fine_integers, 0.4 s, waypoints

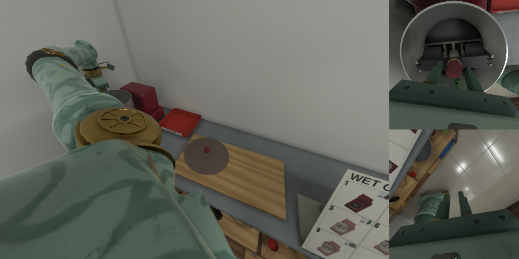R 498 -361 145, 0 0 -100, 10 -100 0, 22. L -25 816 241, 0 0 -100, 34 -94 0, 50. Base. Head 64 43. Camera 110 75 598, 32 66 -68, 90 -44 0
49798,-36122,14509,31353,1496,-34,2187,-2507,81624,24093,30901,5471,69,5040,0,0,0,11190,7522

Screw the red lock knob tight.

49796,-36126,14510,31357,1496,-41,2187,-2550,81670,24168,30888,5498,77,2913,2,-1,0,11188,7522
